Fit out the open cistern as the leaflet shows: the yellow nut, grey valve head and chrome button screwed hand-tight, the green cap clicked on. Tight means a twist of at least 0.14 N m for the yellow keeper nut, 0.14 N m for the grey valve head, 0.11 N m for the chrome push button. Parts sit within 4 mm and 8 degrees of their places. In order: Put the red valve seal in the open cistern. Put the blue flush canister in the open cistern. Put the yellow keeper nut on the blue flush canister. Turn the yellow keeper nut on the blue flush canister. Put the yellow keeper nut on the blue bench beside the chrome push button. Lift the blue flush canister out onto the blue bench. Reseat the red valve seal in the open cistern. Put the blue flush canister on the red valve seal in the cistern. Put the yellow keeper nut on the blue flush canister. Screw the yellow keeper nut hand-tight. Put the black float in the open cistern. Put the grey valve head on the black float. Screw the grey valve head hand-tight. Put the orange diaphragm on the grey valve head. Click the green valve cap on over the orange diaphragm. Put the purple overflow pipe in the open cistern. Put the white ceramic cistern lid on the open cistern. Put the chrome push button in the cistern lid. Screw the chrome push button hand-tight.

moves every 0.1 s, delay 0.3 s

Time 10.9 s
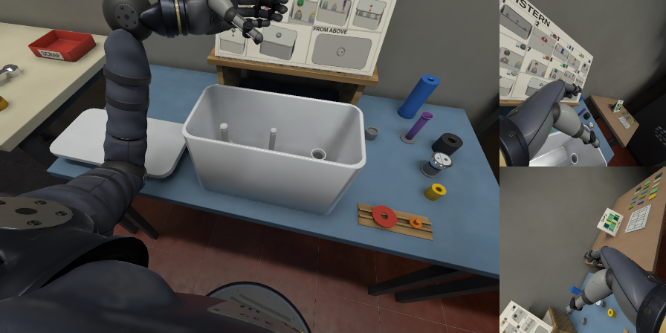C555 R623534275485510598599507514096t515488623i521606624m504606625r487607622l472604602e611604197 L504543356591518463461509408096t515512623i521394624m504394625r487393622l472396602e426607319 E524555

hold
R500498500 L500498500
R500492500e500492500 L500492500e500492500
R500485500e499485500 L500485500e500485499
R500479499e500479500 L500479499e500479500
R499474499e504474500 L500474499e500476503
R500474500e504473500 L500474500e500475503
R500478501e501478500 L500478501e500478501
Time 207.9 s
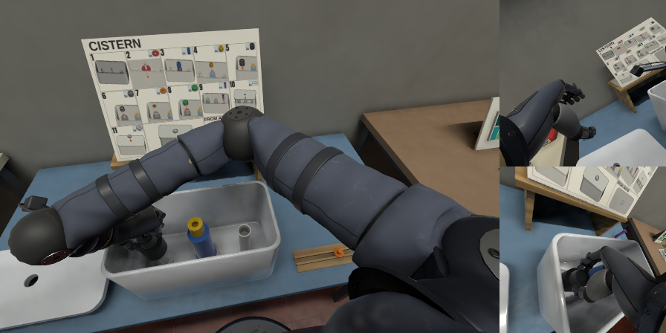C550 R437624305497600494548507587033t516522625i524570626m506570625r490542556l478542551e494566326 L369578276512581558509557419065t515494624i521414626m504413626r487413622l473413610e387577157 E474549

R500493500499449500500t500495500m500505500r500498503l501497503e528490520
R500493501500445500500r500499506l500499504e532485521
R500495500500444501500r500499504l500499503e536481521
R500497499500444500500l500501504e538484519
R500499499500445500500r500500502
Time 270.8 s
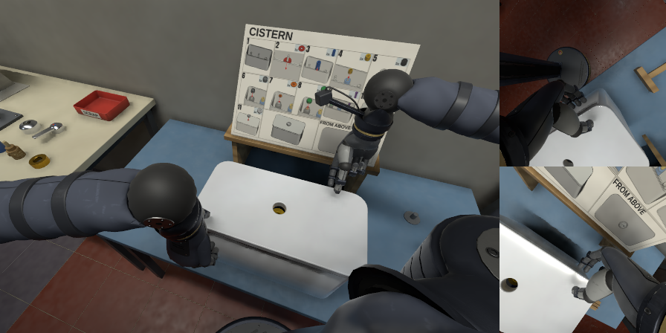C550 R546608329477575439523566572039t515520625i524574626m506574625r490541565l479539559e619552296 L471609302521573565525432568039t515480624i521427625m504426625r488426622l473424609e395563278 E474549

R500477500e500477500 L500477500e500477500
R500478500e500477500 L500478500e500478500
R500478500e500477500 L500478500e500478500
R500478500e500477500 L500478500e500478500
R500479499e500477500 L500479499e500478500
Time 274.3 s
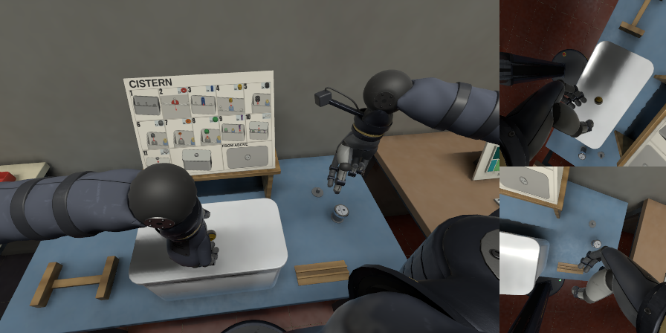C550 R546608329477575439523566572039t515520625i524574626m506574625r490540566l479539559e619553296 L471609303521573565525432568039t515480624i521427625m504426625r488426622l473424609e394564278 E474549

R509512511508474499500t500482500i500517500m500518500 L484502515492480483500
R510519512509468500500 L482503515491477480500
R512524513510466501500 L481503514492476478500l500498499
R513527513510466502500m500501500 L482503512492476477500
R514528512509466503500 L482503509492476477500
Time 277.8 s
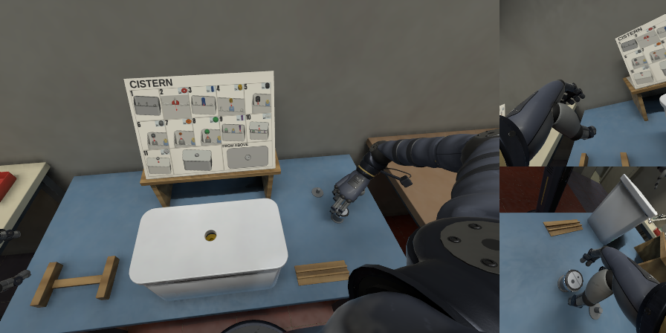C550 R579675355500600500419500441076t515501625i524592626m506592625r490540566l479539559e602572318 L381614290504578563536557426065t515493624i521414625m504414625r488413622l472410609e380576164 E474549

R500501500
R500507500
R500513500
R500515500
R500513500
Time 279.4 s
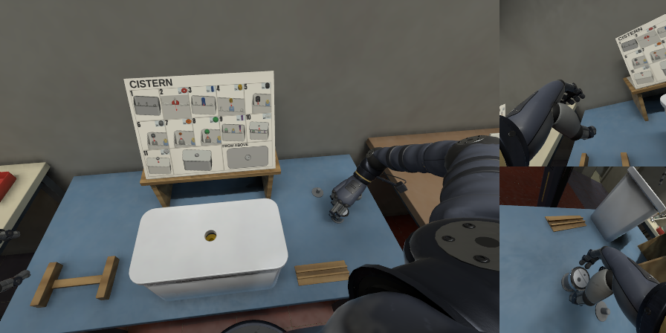C550 R579682355500600500419500441056t515510625i524581626m506580625r490540566l479539559e599577319 L381614290504578563536557426065t515493624i521414625m504414625r488413622l472410609e380576164 E474549

Rt500504499i499496499m500496499r500500499
Rt501512498i499492498m500493498r500500497l500500497
R500499500t501518497i499489498m500490497
R500492500t501519497r500500497
R500484500t501521496i498488498m500489497r500500497l501501498
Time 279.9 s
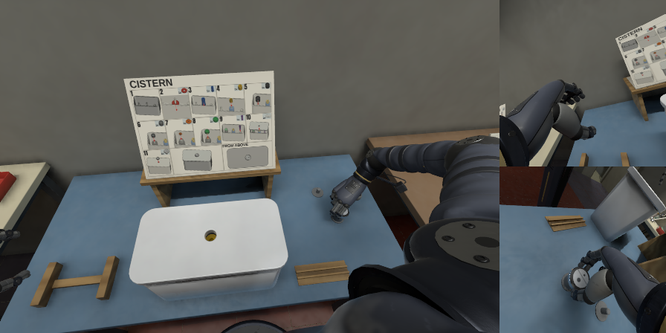C550 R579682355500600500419500441047t515514625i524575626m506576625r490540565l479539559e599577319 L381614290504578563536557426065t515493624i521414625m504414625r488413622l472410609e380576164 E474549

R500476500l501501498
R499470500r500500497l501501498
R494465498499499500500i499488498l500500498
R488463496m500490498r500501497l500500498
R485468496499499500500
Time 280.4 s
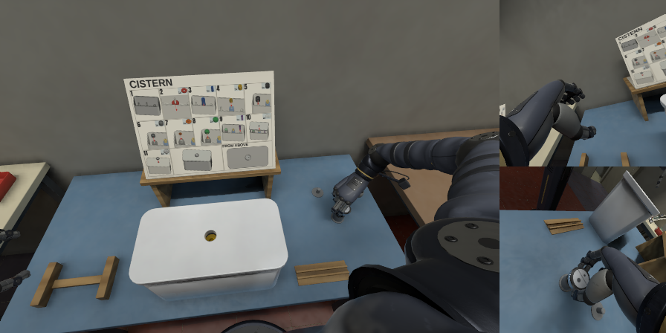C550 R579674355500600500419500441045t515515624i524574625m506574625r490540561l479540555e604571316 L381614290504578563536557426065t515493624i521414625m504414625r488413622l472410609e380576163 E474549

R486477496499498500500r500501498l500501498
R491489497
hold
Rr500501499
hold
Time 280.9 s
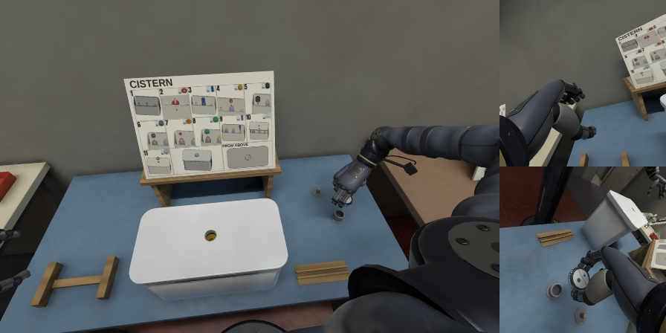C550 R573659353501600499421500439045t515515624i524574625m506574625r490541557l478541552e609564312 L381614290504578563536557426065t515493624i521414625m504414625r488413622l472410609e380576164 E474549

hold
Rr499502499
R494493498
R483482495
R471471491499500499500
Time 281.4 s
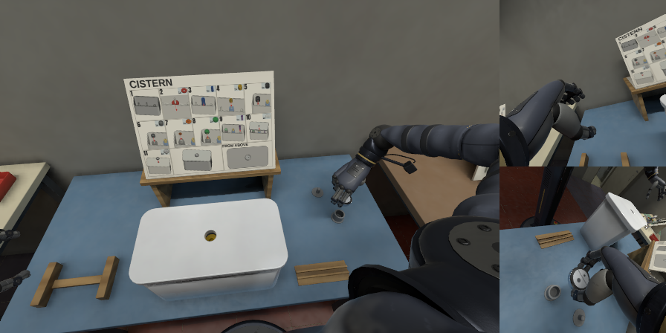C550 R573659353500600499421500439045t515515624i524574625m506574625r490542556l478541551e609564312 L381614290504578563536557426065t515493624i521414625m504414625r488413622l472410609e380576164 E474549

R462462486
R456458484498499499500
R453458483497499498500
R452460482497499497500
R450463482497499497500
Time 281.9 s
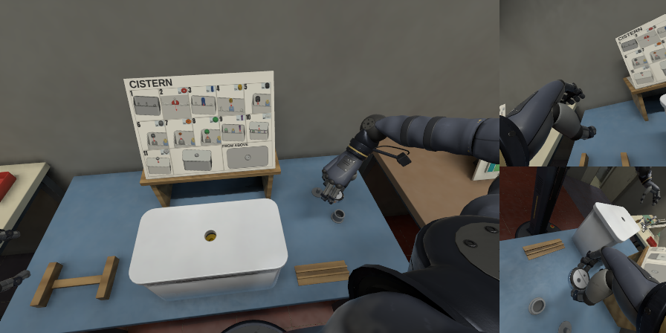C550 R557643347502600498421500438044t515515624i524574625m506574625r490543556l478541551e612560309 L381614290504578563536557426065t515493624i521414625m504414625r488413622l472410609e380576164 E474549

R449465480496499498500
R447468479496499498500e483497522
R445472479496499498500
R444476478497500499500
R443482476
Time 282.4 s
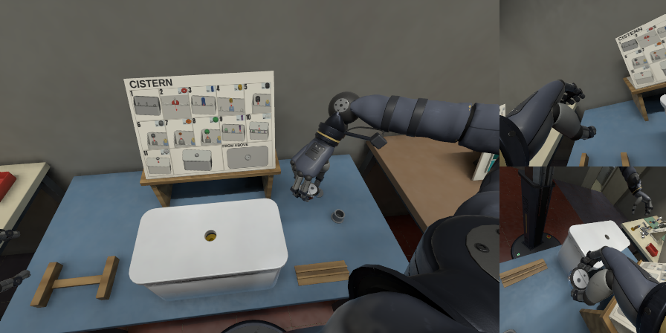C550 R530623337507599492423501437044t515515624i524574625m506574625r490543556l478541551e606559316 L381613290504578563536557426065t515493624i521414625m504414625r488413622l472410609e380576164 E474549

R442487476
R442492475501502502500e461501527
R441497474503503503500e460498525
R442503473505503504500
R443509473507502504500
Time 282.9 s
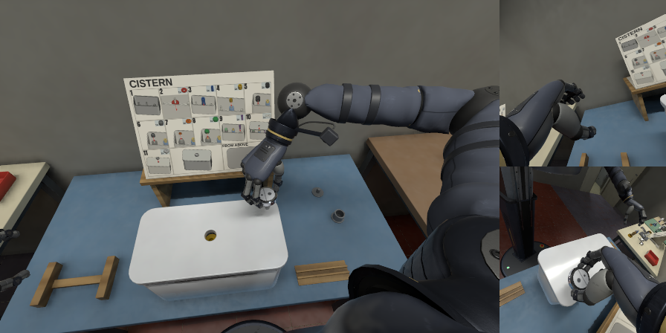C550 R499614324508599490422500437044t515515624i524574625m506574625r490543556l478541551e588559331 L381613290504578563536557426065t515493624i521414625m504414625r488413622l472410609e380576164 E474549

R452514477507502504500
R467518483505502504500
R482516491503501503500
R494509497502501502500
R500503500
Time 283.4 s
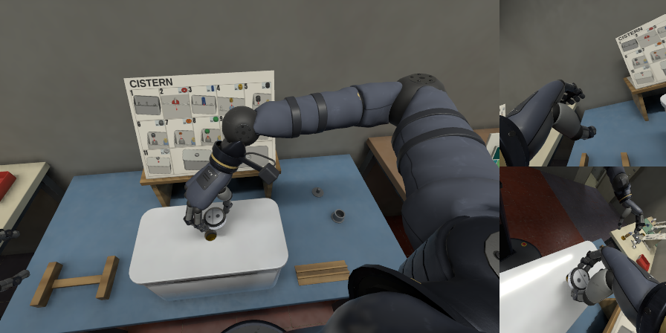C550 R473619312503600500420502440044t515515624i524574625m506574625r490543556l478541551e567561341 L381613290504578563536557426065t515493624i521414625m504414625r488413622l472410609e381576164 E474549

hold
hold
R500506500501500500500
R501512500
R501519500501500501500e499506499
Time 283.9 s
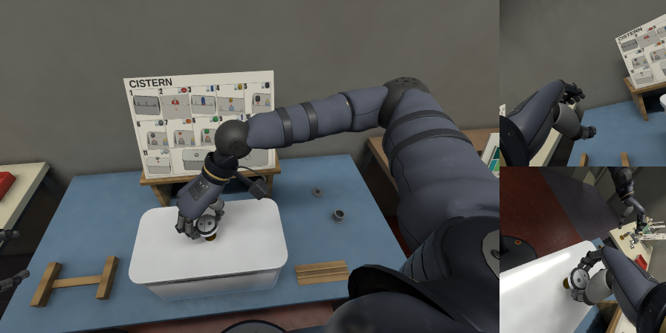C550 R470622311501600502419502441044t515515624i524574625m506574625r490543556l478541551e565562341 L381613290504578563536557426065t515493624i521414625m504414625r488413622l472410609e380576164 E474549

R501522501e498507499
R500523500
R500520500
R500512500
Rt502521497m500489497
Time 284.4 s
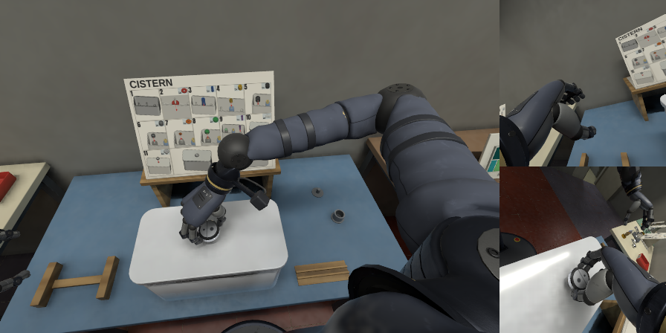C550 R471631311500600503419502441044t515515624i524574625m506574625r490543556l478541551e564566341 L381613290504578563536557426065t515493624i521414625m504414625r488413622l472410609e380576164 E474549

hold
hold
R501503500500515499500
R501503500500531499500
R501503500500539499500e515523491
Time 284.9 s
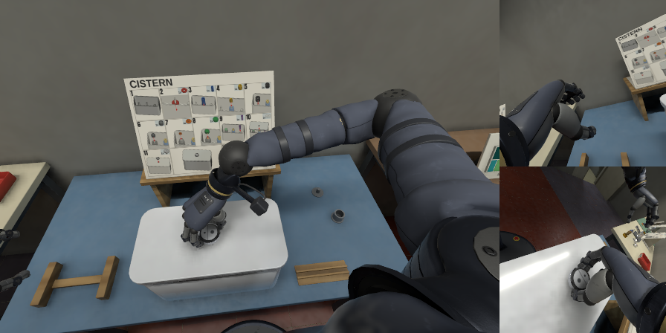C550 R470634311500600503419502441044t515514624i524573625m506574625r490543556l478541551e564568341 L381614290504578563536557426065t515493624i521414625m504414625r488413622l472410609e380576164 E474549

R501503500500542500500e514546484
R501503501500546500500e507552482
R501503502500551500500t505521496i498490498
R501503501500552500500
R501503501500547500500
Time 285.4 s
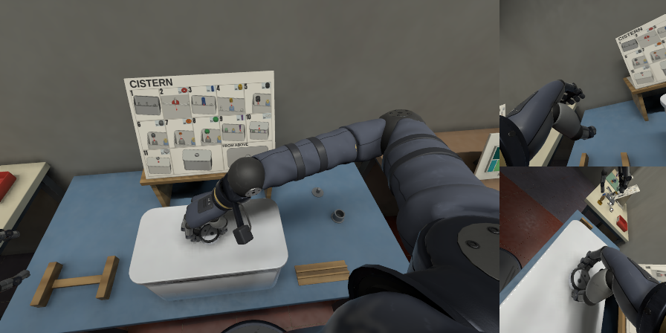C550 R470634311502600502400502505044t514514624i524573625m506574625r490543556l478541551e569581335 L381613290504578563536557426065t515493624i521414625m504414625r488413622l472410609e380576164 E474549

R501502500500536500500
R501502500500519499500
hold
hold
R501502499500499499500t502518497i499490498m500491497
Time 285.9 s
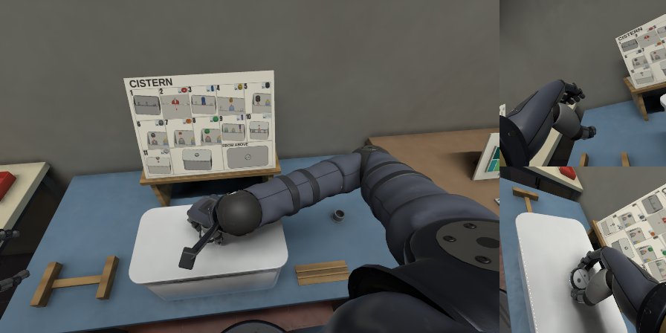C550 R470634312502600500427502568044t516514624i524574625m506574625r490543556l478541551e560596331 L381613290504578563536557426065t515493624i521414625m504414625r488413622l472410609e380576164 E474549

R501503499500497499500t501508499i499496499m500496499
R501503499500492500500t500499500i500501500m500501500
R501502499500484500500t500498500i500502500m500502500
R502502499501467499500t500497500i500503500m500503500e523476506
R502501498501452499500t499496500i500504500m500503500
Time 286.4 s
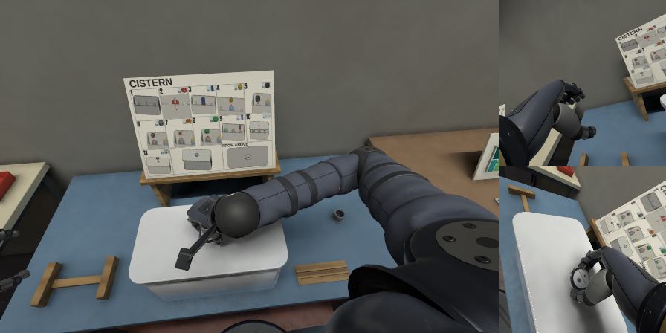C550 R470634312503600501424502565046t517513624i524575625m506574625r490543556l478541551e561595331 L381613290504578563536557426065t515493624i521414625m504414625r488413622l472410609e380576164 E474549

R502501499501449500500t499494500i500510500m500509500r500498504l500499502
R501500499501452501500t499497500i500510500l501498505e511466510
R501500500501455501500t499499500i501509500m501506500r500498507l500499504
R501500501501457501500t499501500i501506500m501502500
R501499501501458501500r500500503l500500502
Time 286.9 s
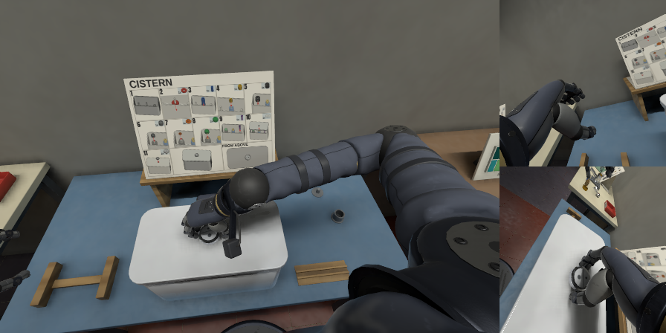C550 R470634311501600505400502493062t516507624i523584625m506584625r490541559l478540554e570580336 L381613290504578563536557426065t515493624i521414625m504414625r488413622l472410609e380576164 E474549

R501499500501457501500i500500501r500500502
R501499501500456502500i500497500r500500502l501500502
R500499501500454502500i500496500
R500500500500450501500i500496500r500500502l500500502
R499500500500445500500l500500501e453501506
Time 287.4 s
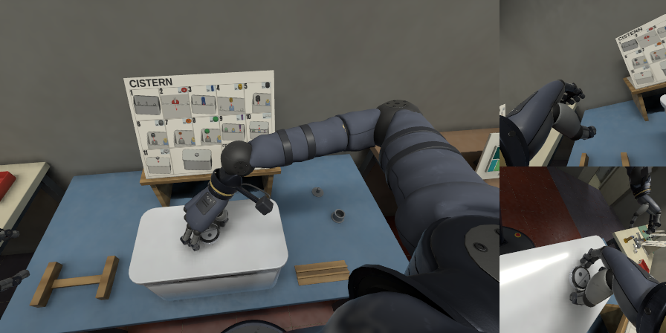C550 R471634312494600506435501424064t515508624i524589626m507586625r490540565l478540557e564573340 L381613290504578563536557426065t515493624i521414625m504414625r488413622l472410609e380576164 E474549

R499499501500442500500
R499499501500441500500l501499501e446494502
R500500500500441499500e446487500
R500500501501441499500
R500500501501442500500e454487494
